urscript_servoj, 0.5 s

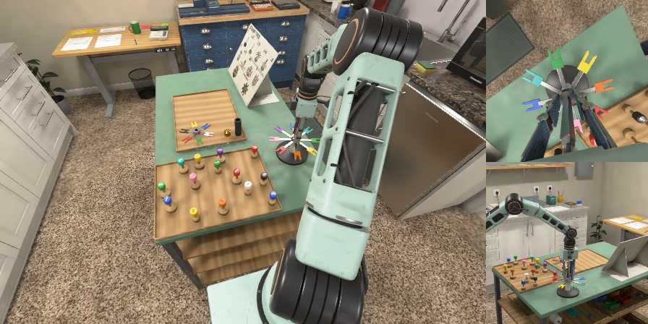R joints 36 48 15 79 -14 55 91, 558 -260 109, 0 0 -100, -95 32 0, 33. Torso joints 431. Base. Head -15 50. Camera -6 115 703, 62 -17 -77, -26 -97 0
servoj([0.6221, 0.8348, 0.2629, 1.3790, -0.2378, 0.9628, 1.5961])
rq_move(195)
set_torso([0.431])
set_base([0.000, 0.000, 0.0000])
set_head([-0.2614, 0.8720])

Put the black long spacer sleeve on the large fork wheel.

servoj([0.6230, 0.8327, 0.2630, 1.3832, -0.2377, 0.9586, 1.5960])
rq_move(163)
set_head([-0.2601, 0.8712])
